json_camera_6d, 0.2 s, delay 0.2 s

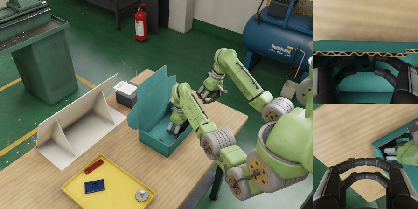R 237 -18 1337, -23 72 65, -86 16 -48, 0, tips 19 -6 129, 18 4 130, -18 5 130, -18 -5 131. L 107 134 1362, -1 74 67, -60 53 -59, 38, tips 19 26 130, 18 -28 130, -18 -28 130, -18 27 130. Base. Camera 1018, 0 -74 -67
{"right": {"position": [0.237, -0.018, 1.337], "rotation": [0.448, 0.673, -0.588, -0.864, 0.157, -0.478], "gripper": 0.000, "thumb": [0.019, -0.006, 0.129], "index": [0.018, 0.004, 0.130], "middle": [-0.018, 0.005, 0.130], "ring": [-0.018, -0.005, 0.131]}, "left": {"position": [0.107, 0.134, 1.362], "rotation": [0.799, 0.411, -0.439, -0.602, 0.534, -0.594], "gripper": 0.038, "thumb": [0.019, 0.026, 0.130], "index": [0.018, -0.028, 0.130], "middle": [-0.018, -0.028, 0.130], "ring": [-0.018, 0.027, 0.130]}, "base": [0.000, 0.000, 0.000]}

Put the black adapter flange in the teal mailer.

{"right": {"position": [0.237, -0.018, 1.337], "rotation": [0.448, 0.674, -0.588, -0.864, 0.158, -0.478], "gripper": 0.000, "thumb": [0.019, 0.008, 0.120], "index": [0.018, -0.018, 0.114], "middle": [-0.018, -0.018, 0.113], "ring": [-0.018, 0.018, 0.114]}, "left": {"position": [0.108, 0.120, 1.349], "rotation": [0.799, 0.411, -0.439, -0.602, 0.534, -0.594], "gripper": 0.040, "thumb": [0.019, 0.027, 0.130], "index": [0.018, -0.030, 0.130], "middle": [-0.018, -0.029, 0.130], "ring": [-0.018, 0.028, 0.130]}, "base": [0.000, 0.000, 0.000]}
